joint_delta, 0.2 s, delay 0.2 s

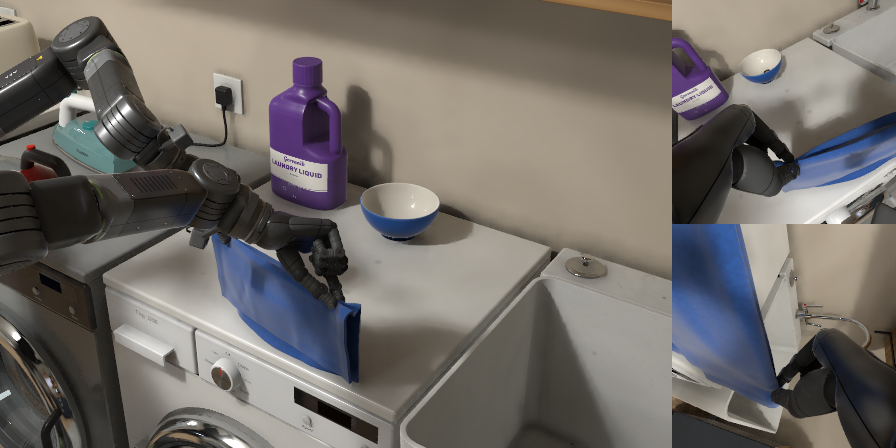R joints 136 26 -129 89 -118 52 -154, 688 -204 994, 43 -61 -67, 82 58 0, 0, tips 13 36 125, 17 52 126, 6 45 63, -10 43 56, -22 42 51. L joints 127 15 -100 98 74 -85 126, 557 -12 996, 21 -29 -93, -82 -58 0, 0, tips 18 -36 125, 17 -51 126, 6 -45 63, -10 -43 56, -22 -42 51. Torso joints 180. Camera 531 -1107 1615, 15 86 -49, 99 -17 1

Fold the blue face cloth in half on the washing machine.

R420412511356515469477500t507539480i507463478m500500501r500500500l500500500 L464533462452463565444500t501464481i508535479m500501500r500501501l500500500 T501
